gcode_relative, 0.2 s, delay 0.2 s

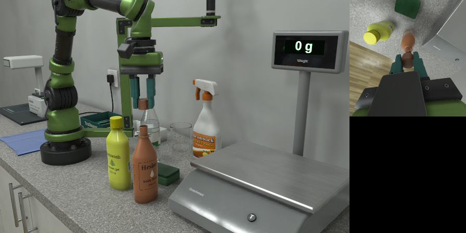R 283 315 254, 0 0 -100, 9 100 0, 26. Camera 1061 417 429, -96 -3 -26, -3 100 -2

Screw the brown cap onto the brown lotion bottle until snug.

G91 G1 X2.8 Y-0.1 Z-11.9 A0.0 B0.0 C0.0 S0.0
